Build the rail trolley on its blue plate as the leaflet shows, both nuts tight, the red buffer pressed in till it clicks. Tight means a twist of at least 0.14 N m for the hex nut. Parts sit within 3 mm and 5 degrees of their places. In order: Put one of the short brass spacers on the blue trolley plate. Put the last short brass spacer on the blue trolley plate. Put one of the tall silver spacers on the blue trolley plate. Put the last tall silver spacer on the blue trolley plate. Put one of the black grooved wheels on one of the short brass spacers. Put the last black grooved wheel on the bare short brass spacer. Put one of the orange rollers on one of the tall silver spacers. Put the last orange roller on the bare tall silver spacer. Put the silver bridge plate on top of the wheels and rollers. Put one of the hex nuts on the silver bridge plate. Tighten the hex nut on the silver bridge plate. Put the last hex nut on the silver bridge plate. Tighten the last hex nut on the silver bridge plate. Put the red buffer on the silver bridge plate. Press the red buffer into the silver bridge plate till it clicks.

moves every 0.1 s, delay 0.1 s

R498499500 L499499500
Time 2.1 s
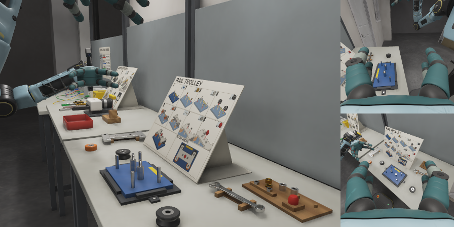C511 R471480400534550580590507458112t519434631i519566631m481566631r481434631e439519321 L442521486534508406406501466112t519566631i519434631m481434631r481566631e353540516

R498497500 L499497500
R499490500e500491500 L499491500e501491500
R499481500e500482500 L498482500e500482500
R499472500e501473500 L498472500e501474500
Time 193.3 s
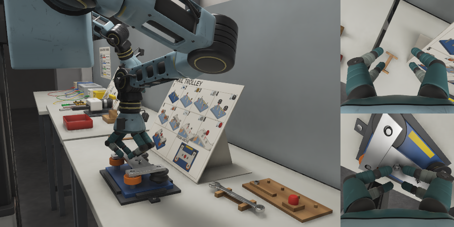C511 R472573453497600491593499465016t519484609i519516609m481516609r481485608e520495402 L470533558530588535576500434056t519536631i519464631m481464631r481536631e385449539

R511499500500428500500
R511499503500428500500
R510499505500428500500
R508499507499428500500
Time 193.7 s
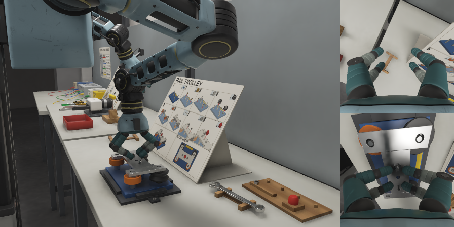C511 R477573454505600493584499554016t519484609i519516609m481516609r481485608e521486407 L470533558530588535576500434056t519536631i519464631m481464631r481536631e385449539

R506499509499428500500
R503499511500427500500
R501499511500427500500
R499499510500428500500
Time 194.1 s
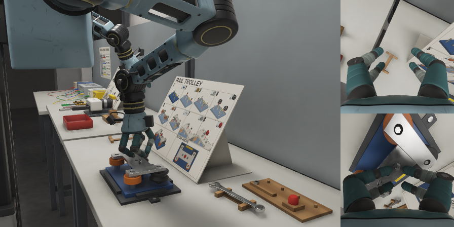C511 R479573457509600498527500596016t519484609i519516609m481516609r481485608e520482410 L470533558530588535576500434056t519536631i519464631m481464631r481536631e385449539

R497500509500433500500
R496500507500440500500
R497500504500457500500
R497500501500476500500
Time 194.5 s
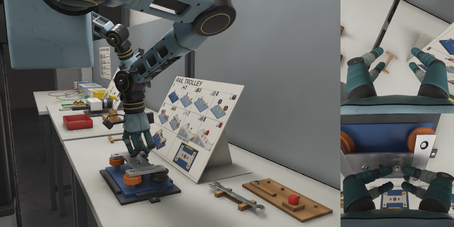C511 R478573462507600505445500583016t519484609i519516609m481516609r481485608e519476414 L470533558530588535576500434056t519536631i519464631m481464631r481536631e385449539

R499499500
hold
hold
hold
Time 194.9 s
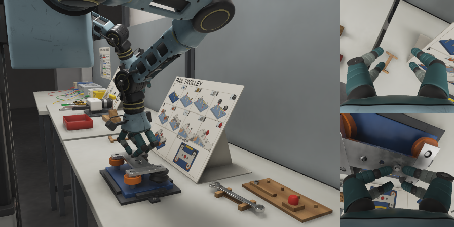C511 R477573462507600506434500575016t519484609i519516609m481516609r481485608e519475414 L470533558530588535576500434056t519536631i519464631m481464631r481536631e385449539

Rt500505500i500495500m500495500r500504500
hold
Rt500505500i500495500r500504500
Rt500505500i500495500m500495500r500504500
Rt500500501i500495500m500495500r500504500
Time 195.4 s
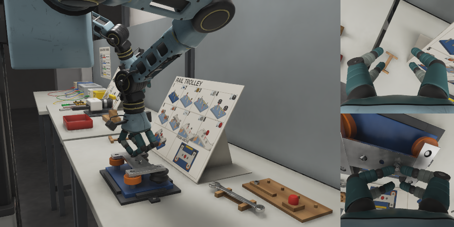C511 R477573462507600506434500575007t519489609i519512609m481512609r481488608e519475414 L470533558530588535576500434056t519536631i519464631m481464631r481536631e385449539

R499500499t500499500i500501500m500495500r500504500
Ri500501500m500495501r500504501
Rr500504501
Rt500503498i500495497m500497497r500503497
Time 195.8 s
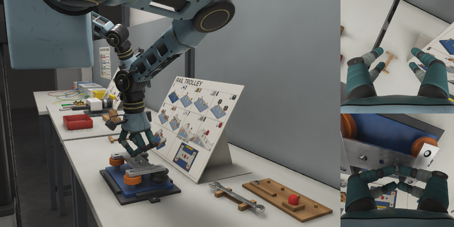C511 R477573462507600506434500575005t519489609i519511609m481507609r481492609e519475414 L470533558530588535576500434056t519536631i519464631m481464631r481536631e385449539

hold
R500500498500504500500t500503499m500497496
R501500496500520500500t500503499i500495498r500503498e502508496
R502501493500538500500t500504498i500494497m500496497r500504498
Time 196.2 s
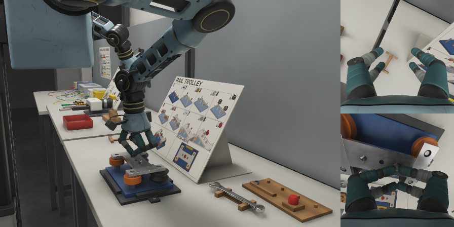C511 R477573462507600506436500577004t519490608i519510608m481506608r481493608e519475414 L470533558530588535576500434056t519536631i519464631m481464631r481536631e385449539

R503501490501557500500
R502501488500568499500i500493496m500495497r500505497
R500501487500574499500
R497501486500576499500t500505497i500492495m500494496r500506496
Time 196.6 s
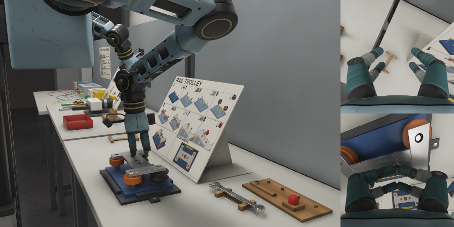C511 R479573459509600501493500600003t519490609i519509609m481505608r481494608e520479411 L470533558530588535576500434056t519536631i519464631m481464631r481536631e385449539

R494502487500577500500
R491502488500577500500t500506496i500491494m500493495r500507495
R489501490500577500500
R488501492500577499500t500507495i500490493m500492494r500508494
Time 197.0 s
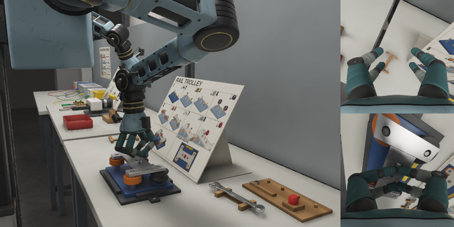C511 R477573454505600493579500561003t519490609i519509609m481505608r481494608e521487407 L470533558530588535576500434056t519536631i519464631m481464631r481536631e385449538

R486501495500577500500
R486500497499577500500t500508495i500489492m500491493r500508493
R486500500500577500500
R487500503499577500500t500508494i500487491m500490492r500509493e494526488
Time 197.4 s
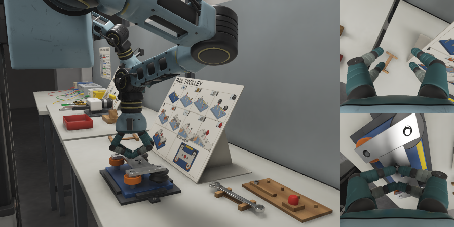C511 R473573453498600491598500478003t519490609i519510609m481505608r481494607e521494403 L470533558530588535576500434056t519536631i519464631m481464631r481536631e385449538

R489501506500577500500i500487490m500490491r500510492
R490501508500577500500t500509493i500486489
R492501510500577500500i500486488m500489490r500511491
R494501511500577500500
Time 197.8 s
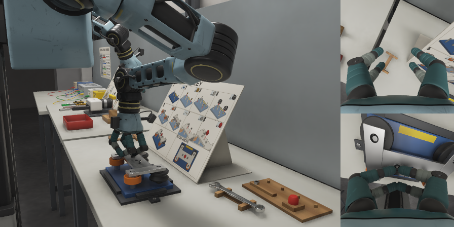C511 R469573456492600496546500411003t519490609i519510609m481504608r481494607e518502399 L470532558530588535576500434056t519536631i519464631m481464631r481536631e385449539

R497501512500577500500t500510492i500485487m500488489r500512490
R500501512500577500500
R503501512501577500500t500510491i500484486m500487488r500513489
R505501510501574500500
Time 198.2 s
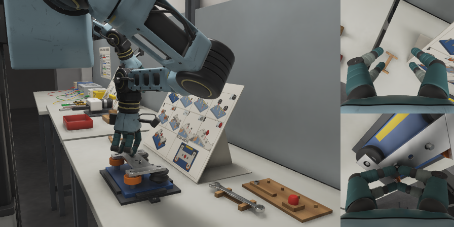C511 R468573460492600502471499404003t519490609i519510609m481504607r481494607e516508396 L470533558530589535576500434056t519536631i519464631m481464631r481536631e385449539

R506501508501568500500t500511491i500483485r500513488
R506501505501556500500t500512490i500482484m500486486r500514487
R504501503501536500500
hold
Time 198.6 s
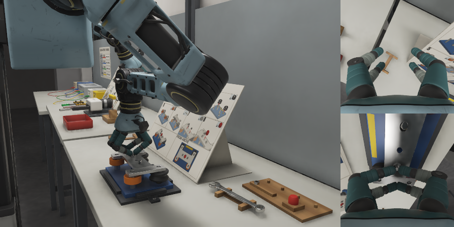C511 R470573463495600507414500449003t519490609i519509609m481504607r481495607e512514393 L470533558530588535576500434056t519536631i519464631m481464631r481536631e385449539

R500501500500506500500t500513489i500481482m500485485r500515486
R499501499
Rt500513488i500480481m500484484r500516485
hold
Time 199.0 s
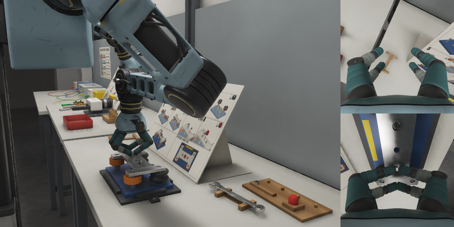C511 R471573463496600508409500458003t519490609i519509609m481504607r481495607e511516392 L470533558530588535576500434056t519536631i519464631m481464631r481536631e385449539

R500501500501507500500t500514488i500480480m500483483r500516484
R501501500501516500500
R503501501501528500500t500514487i500479479m500483482r500517483
R504501501500536500500
R505501500500539500500
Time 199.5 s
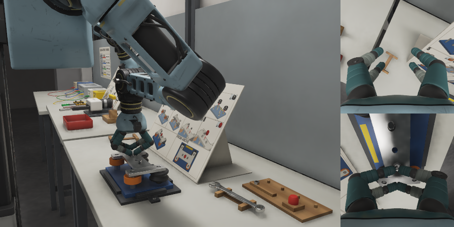C511 R472573463497600509404500472003t519490609i519509609m481504607r481495607e510517391 L470533558530588535576500434056t519536631i519464631m481464631r481536631e385449539

R505500499500536500500
R503500499501527500500
hold
hold
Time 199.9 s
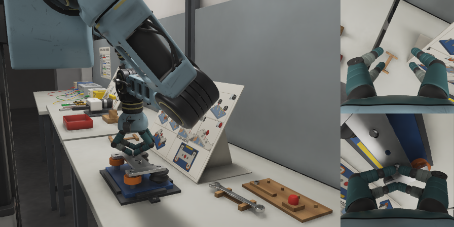C511 R474573464501600509401499514003t519490609i519509609m481504607r481495607e506521389 L470533558530589535576500434056t519536631i519464631m481464631r481536631e385449539

hold
hold
R500500499500509499500
R502501499500518500500
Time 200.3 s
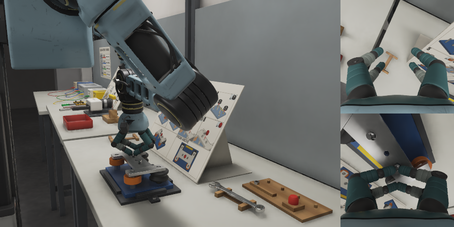C511 R474573464501600509402499517003t519490609i519509609m481504607r481495607e506521389 L470533558530588535576500434056t519536631i519464631m481464631r481536631e385449539

R503501498500527500500
R504501497500532500500
R504501497500533499500
R503501497500530499500
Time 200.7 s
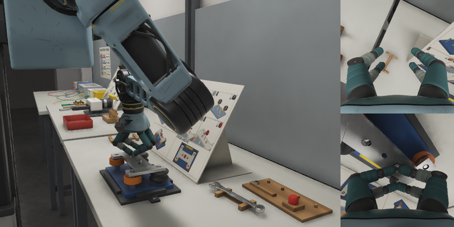C511 R475573463503600508409499541003t519490609i519509609m481504607r481495607e504523388 L470533558530588535576500434056t519536631i519464631m481464631r481536631e385449539

R502501497500521499500
hold
hold
hold
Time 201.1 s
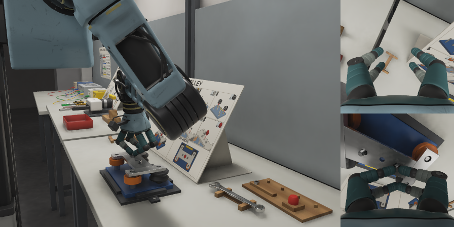C511 R477573463506600507422500563003t519490609i519509609m481504607r481495607e501525388 L470533558530588535576500434056t519536631i519464631m481464631r481536631e385449539

R499501499501501500500
hold
hold
R500500499500500500500
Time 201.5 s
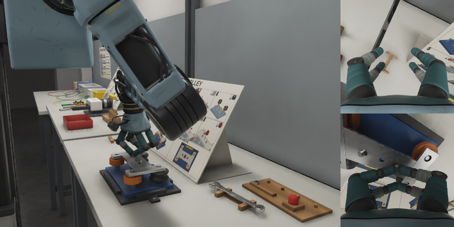C511 R477573463506600507423500564003t519490609i519509609m481504607r481495607e501525387 L470533558530588535576500434056t519536631i519464631m481464631r481536631e385449539

hold
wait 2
Rt500510493i500485488m500488490r500512490
Rt500502499i500497499m500498499r500502499
Rt500498500i500502500m500502500r500498500
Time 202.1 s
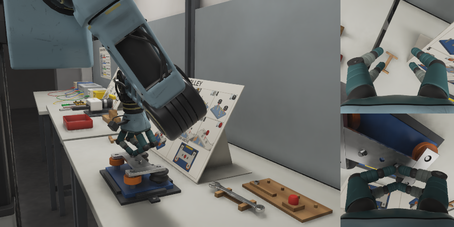C511 R477573463505600507423500563003t519490609i519510609m481504607r481495607e501525387 L470533558530588535576500434056t519536631i519464631m481464631r481536631e385449539

Rt500496500i500504500m500504500r500496500
Rt500491500i500509500m500510500r500491500
Ri500509500m500510500r500491500
Rt500496500i500505500m500509501r500492501
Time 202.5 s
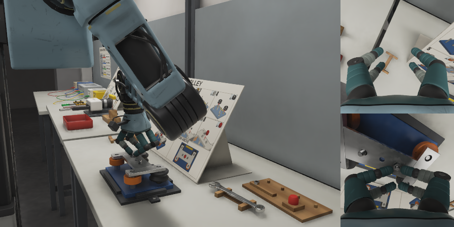C511 R477573463506600507423500564018t519483609i519516609m481513608r481487608e501525387 L470533558530589535576500434056t519536631i519464631m481464631r481536631e385449539

hold
hold
hold
R499497499
R499493499
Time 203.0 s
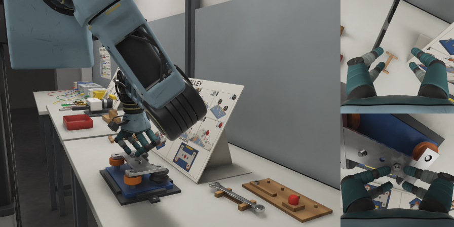C511 R477573463506600507423500564020t519482609i519518609m481518609r481483609e501525387 L470533558530588535576500434056t519536631i519464631m481464631r481536631e385449539

R499487498501499500500
R501480497500496500500
R507475493500490500500
R517474486500480500500
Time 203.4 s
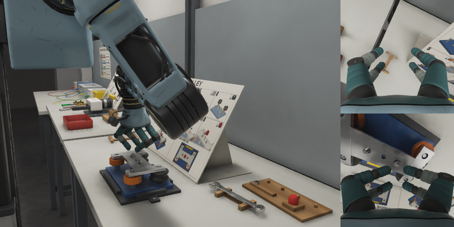C511 R477568462505600507422500562020t519482609i519518609m481518609r481483609e502525387 L470533558530588535576500434056t519536631i519464631m481464631r481536631e385449539

R528476479500471500500e536475481
R536479474500465500500e542468474
R541482472500462500500e540465469
R542485472499461500500
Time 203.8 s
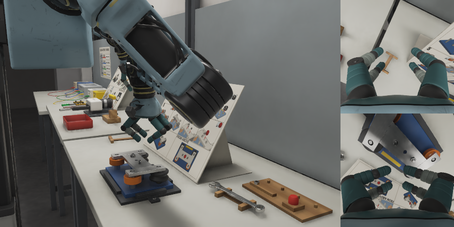C511 R487560455502600509404500529020t519482609i519518609m481518609r481482609e515515379 L470533558530589535576500434056t519536631i519464631m481464631r481536631e385449539

R542486472499461500500
R542487471499461500500
R542486470500461500500
R543486470500461500500
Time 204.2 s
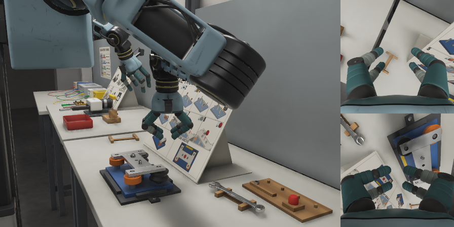C511 R499556447499600509401500490020t519482609i519518609m481518609r481482609e521508370 L470533558530589535576500434056t519536631i519464631m481464631r481536631e385449538

R544486471500461500500
R546486474500461500500
R548487478500461500500
R550487484500461500500
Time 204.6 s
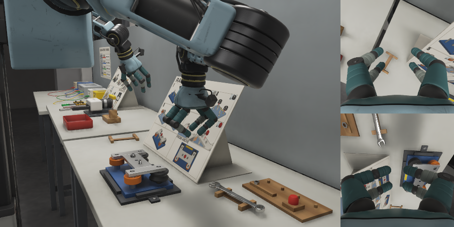C511 R514552437495600508415500447020t519482609i519518609m481518609r481482609e524499358 L470533558530588535576500434056t519536631i519464631m481464631r481536631e385449538

R551488489500461500500
R552490494500461499500
R551494498500461499500
R550502500500461499500
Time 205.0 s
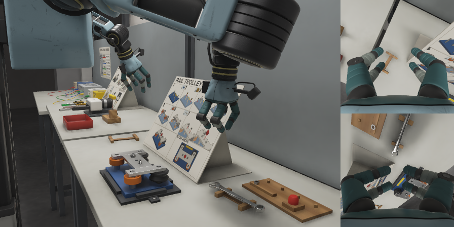C511 R533548434491600504451499413020t519482609i519518609m481518609r481482609e527491356 L470533558530588535576500434056t519536631i519464631m481464631r481536631e385449538

R546512502500461499500
R540525504500461499500
R533536505500461499500
R524544504501461499500
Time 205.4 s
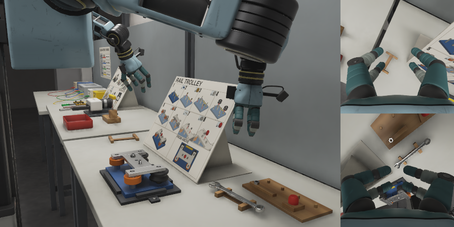C511 R546553434490599500488499401020t519482609i519518609m481518609r481482609e528491361 L470533558530588535576500434056t519536631i519464631m481464631r481536631e385449538

R515549502501462499500
R508550500501464498500
R503547500501470498500
R501539499501481498500
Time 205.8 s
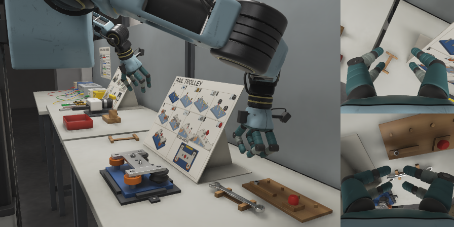C511 R552570435490599496534500406020t519482609i519518609m481518609r481482609e527496370 L470533558530588535576500434056t519536631i519464631m481464631r481536631e385448538

R499528500
R498516499500497499500
hold
hold
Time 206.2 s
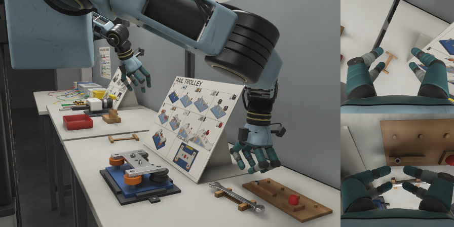C511 R552577435491600496541500409020t519482609i519518609m481518609r481482609e526499372 L470533558530588535576500434056t519536631i519464631m481464631r481536631e385448538

R499500499
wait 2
R500503498
R500508497500499500500
R499514497
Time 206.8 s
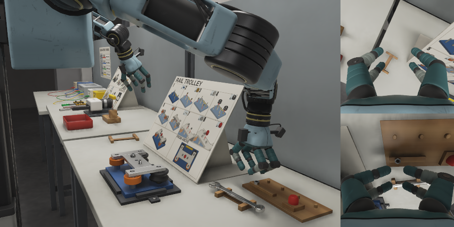C511 R552578435492600496541500409020t519482609i519518609m481518609r481482609e526499372 L470533558530588535576500434056t519536631i519464631m481464631r481536631e385448538

R499519497501498500500
R499518498
R499514498
R499508499
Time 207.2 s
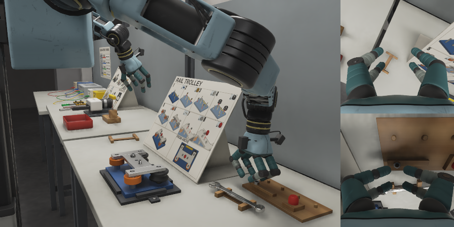C511 R552583435491600496543500410020t519482609i519518609m481518609r481482609e525501373 L470533558530588535576500434056t519536631i519464631m481464631r481536631e385448538

R499504499
hold
hold
hold
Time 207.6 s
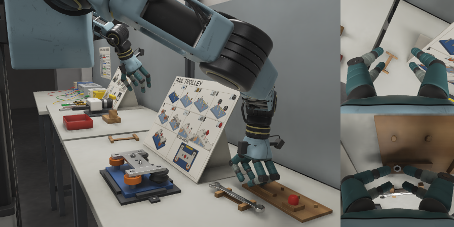C511 R552585435492600496543500410020t519482609i519518609m481518609r481482609e525502374 L470533558530588535576500434056t519536631i519464631m481464631r481536631e385448538

R499499498t500505500i500495500m500495500r500505500
hold
Rt500505500i500495500m500495500
Rt500505500i500495500m500495500r500505500
Rt500505500i500495500m500495500r500505500
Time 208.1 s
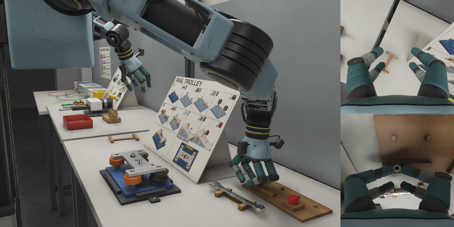C511 R552585435492600496543500410010t519487609i519513609m481513609r481487609e525502373 L470533558530588535576500434056t519536631i519464631m481464631r481536631e385448538

Rt500505500i500495500m500495500
Rt500499500i500501500m500495500r500505500
Ri500501500m500495500r500505501
Rt500499500i500499500m500498500r500502500
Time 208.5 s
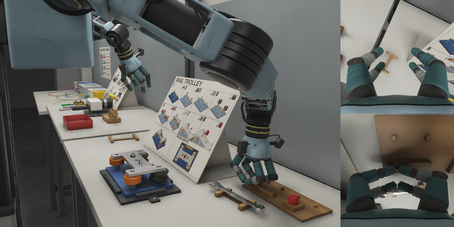C511 R552585435492600496543500410004t519491609i519510609m481508609r481492609e525501373 L470533558530588535576500434056t519536631i519464631m481464631r481536631e385448538

Rt500503499i500496498m500499498r500501498
Rt500505498i500495497m500497496r500502496
Ri500496498m500497497r500502497
R500500498i500496498
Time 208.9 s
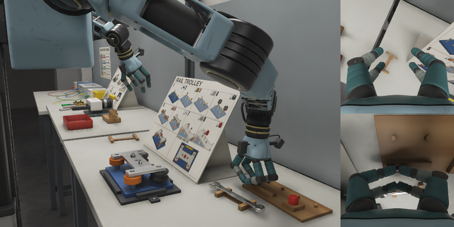C511 R552585435492600496543500410003t519491609i519510609m481506608r481493608e525501373 L470533558530588535576500434056t519536631i519464631m481464631r481536631e385449538

R500498498
R500494498
R499488498
R498483498500499500500
R497480497500496500500
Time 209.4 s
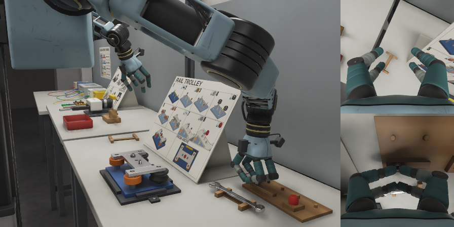C511 R552584435492600496543500410003t519491609i519511609m481506608r481493608e525501373 L470533558530589535576500434056t519536631i519464631m481464631r481536631e385449538

R494480494500489500500
R488482488500480500500
R482485482500471500500
R477487478499466501500t500502499i500494496
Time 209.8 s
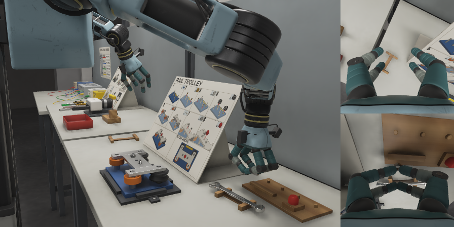C511 R551577433493600496552500415003t519491609i519511609m481506608r481493608e526498369 L470533558530589535576500434056t519536631i519464631m481464631r481536631e385448538

R474488478499463501500
R471488479499462501500
R468489483500462501500
R466489486500462501500
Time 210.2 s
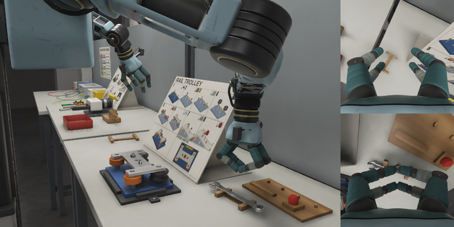C511 R543573427495600493581499442003t519491609i519510609m481506608r481493608e527495360 L470533558530588535576500434056t519536631i519464631m481464631r481536631e385448538

R464489491500462501500
R462489496500461501500
R462489502500461500500
R462491507499461500500
